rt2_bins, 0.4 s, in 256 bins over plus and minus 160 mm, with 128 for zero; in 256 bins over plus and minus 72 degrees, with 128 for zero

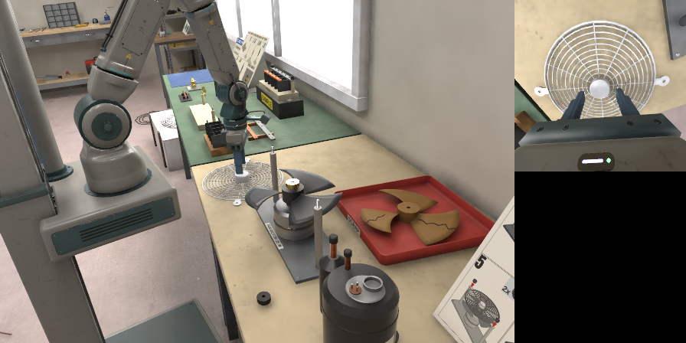R 409 25 51, 0 0 -100, -55 -84 0, 58. Camera -35 -970 560, 40 80 -44, 87 -48 -8

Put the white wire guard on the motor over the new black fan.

0 129 127 106 128 128 128 120
